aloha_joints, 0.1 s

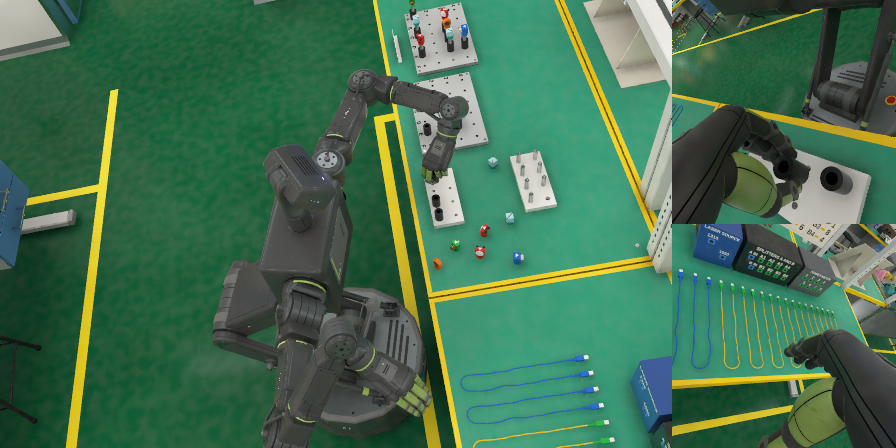R joints 143 81 -85 116 -88 115 -131, 318 -402 332, 0 0 -100, 94 -34 0, 96, tips 15 -12 123, 21 106 124, 4 106 125, -13 107 122, -28 104 102. L joints 81 82 -77 107 127 -95 -89, 315 339 81, 1 0 -100, 46 89 0, 17, tips 15 -32 124, 24 -64 125, 6 -63 125, -10 -42 56, -22 -41 51. Torso joints 280. Camera 519 -871 1750, -24 51 -83, 97 15 -19
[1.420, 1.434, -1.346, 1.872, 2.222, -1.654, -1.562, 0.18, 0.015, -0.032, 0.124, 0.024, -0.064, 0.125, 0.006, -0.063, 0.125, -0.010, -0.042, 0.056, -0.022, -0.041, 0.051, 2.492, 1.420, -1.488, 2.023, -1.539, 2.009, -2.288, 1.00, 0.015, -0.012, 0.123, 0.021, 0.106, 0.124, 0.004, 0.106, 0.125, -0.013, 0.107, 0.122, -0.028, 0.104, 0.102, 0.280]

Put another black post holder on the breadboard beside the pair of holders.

[1.427, 1.473, -1.317, 1.739, 2.224, -1.679, -1.531, 0.02, 0.016, -0.044, 0.120, 0.023, -0.056, 0.123, 0.006, -0.058, 0.123, -0.010, -0.042, 0.056, -0.021, -0.041, 0.051, 2.492, 1.420, -1.488, 2.023, -1.539, 2.009, -2.288, 1.00, 0.015, -0.012, 0.123, 0.021, 0.106, 0.124, 0.004, 0.106, 0.125, -0.013, 0.107, 0.122, -0.028, 0.104, 0.102, 0.280]
